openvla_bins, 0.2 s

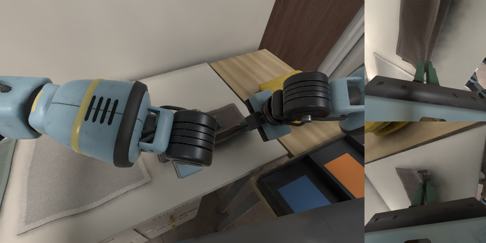R 186 12 515, -16 27 95, 36 91 -19, 8. L -20 82 460, -16 27 95, 37 91 -19, 7. Base. Head -12 52. Camera 1277, 0 -62 -78

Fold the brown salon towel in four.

132 137 128 134 125 130 19 131 137 128 134 126 130 17 128 128 128 128 128
